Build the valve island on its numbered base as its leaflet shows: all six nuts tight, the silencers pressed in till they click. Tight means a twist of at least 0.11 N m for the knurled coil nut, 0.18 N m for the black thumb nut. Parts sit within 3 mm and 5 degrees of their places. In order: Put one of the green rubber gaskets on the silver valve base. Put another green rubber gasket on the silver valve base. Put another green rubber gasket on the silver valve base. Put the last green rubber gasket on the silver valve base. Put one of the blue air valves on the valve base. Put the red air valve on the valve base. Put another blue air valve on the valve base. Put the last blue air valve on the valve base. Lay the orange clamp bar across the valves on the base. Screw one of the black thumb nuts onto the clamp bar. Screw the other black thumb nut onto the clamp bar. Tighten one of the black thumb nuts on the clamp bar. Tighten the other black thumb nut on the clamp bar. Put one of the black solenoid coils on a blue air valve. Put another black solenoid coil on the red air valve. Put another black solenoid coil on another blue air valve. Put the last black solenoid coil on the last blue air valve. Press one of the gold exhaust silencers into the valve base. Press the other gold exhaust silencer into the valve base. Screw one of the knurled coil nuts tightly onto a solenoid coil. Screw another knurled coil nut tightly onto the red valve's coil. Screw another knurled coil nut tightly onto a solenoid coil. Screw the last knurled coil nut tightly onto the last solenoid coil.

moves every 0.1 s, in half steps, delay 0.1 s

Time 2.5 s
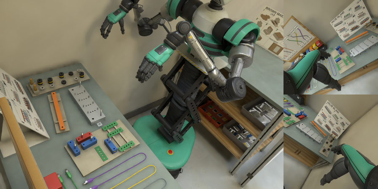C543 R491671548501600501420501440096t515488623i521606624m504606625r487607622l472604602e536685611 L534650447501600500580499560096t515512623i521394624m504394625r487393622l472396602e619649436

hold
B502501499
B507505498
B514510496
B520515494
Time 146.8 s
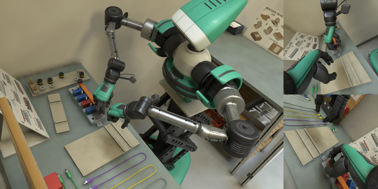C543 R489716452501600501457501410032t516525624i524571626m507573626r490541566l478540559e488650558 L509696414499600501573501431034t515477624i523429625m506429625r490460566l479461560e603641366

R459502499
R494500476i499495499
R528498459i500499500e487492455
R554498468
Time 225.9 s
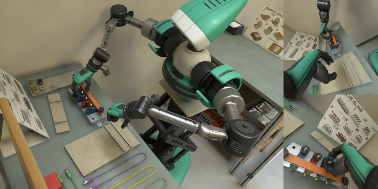C543 R460716473501600500415500448027t515524625i524567626m507565626r490542557l478541551e493653570 L509696414499600501573501431034t515477624i523429625m506429625r490460566l479461560e603640366

Rt500498500i499504500m500506500r500497505l500499504
R500492500r500499505l500499503
R500482500r500499504l500500502
R499464501r500501503
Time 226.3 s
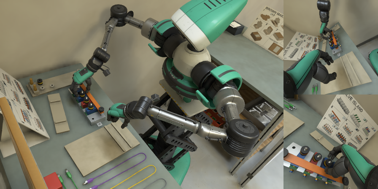C543 R460715473501600500415500448034t515522625i523571626m507571626r490540563l478540556e493652570 L509696414499600501573501431034t515477624i523429625m506429625r490460566l479461560e603640366

R497450503500502500500r500500502l501500502
R478452509500510500500r500500502
R452468519500522500500l500500502
R419496532501536499500
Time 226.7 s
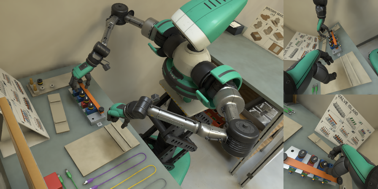C543 R457707474500600499412500452034t515522625i523571626m507571626r490540565l479540558e494650571 L509696414499600501573501431034t515477624i523429625m506429625r490460566l479461560e603640366

R393516542501548499500l500500501e491496484
R378528547500554500500
R375530550500556500500l501499501
R375534550500556500500
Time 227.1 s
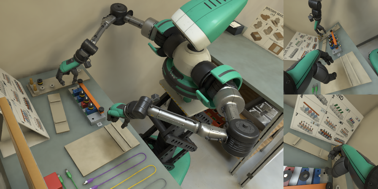C543 R436710483501600500401501483034t515522625i523571626m507571626r490540566l478540559e491651566 L509696414499600501573501431034t515477624i523429625m506429625r490460566l479461560e603640366

R375532550501556501500
R378532547501556501500e475508433
R383530546501554501500
R404524537500544503500
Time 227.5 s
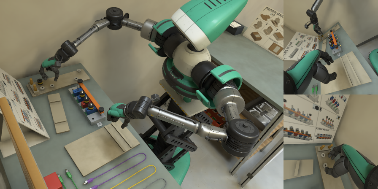C543 R408718494502600500404502526034t515522625i523571626m507571626r490540566l479539560e486653553 L509696414499600501573501431034t515477624i523429625m506429625r490460566l479461560e603640366

R436516528500530503500
R465508515500516503500
hold
R499500501501502501500
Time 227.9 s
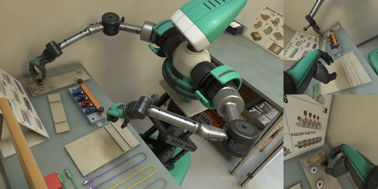C543 R399720498502600499408502540034t515522625i523571626m507571626r490540566l479539560e484655546 L509696414499600501573501431034t515477624i523429625m506429625r490460566l479461560e603640366

hold
hold
R500508500
R500518500501500501500
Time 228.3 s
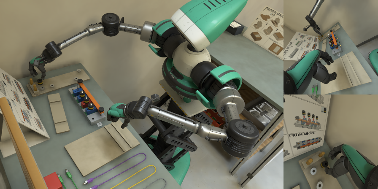C543 R399720498501600500408501540034t515522625i523571626m507571626r490540566l479539560e484655546 L509696414499600501573501431034t515477624i523429625m506429625r490460566l479461560e603640366

R500530500
R500536500
R500532500
R501520499
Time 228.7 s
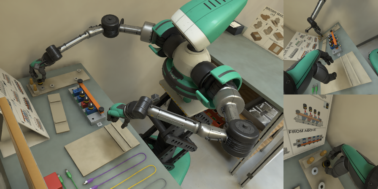C543 R399726498501600500408501540034t515522625i523571626m507571626r490540566l479539560e484658544 L509696414499600501573501431034t515477624i523429625m506429625r490460566l479461560e603640366

R501510499
hold
hold
hold
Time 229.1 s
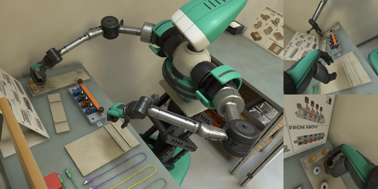C543 R399728498501600500408501540034t515522625i523571626m507571626r490540566l479539560e484659544 L509696414499600501573501431034t515477624i523429625m506429625r490460566l479461560e603640366

hold
Rt500505500i500495500m500496500
Rt500507500i500493500m500494500
Rt500507500i500493500m500494500
Rt500506499i500493499m500494499
Rt500506499i500493499m500494499
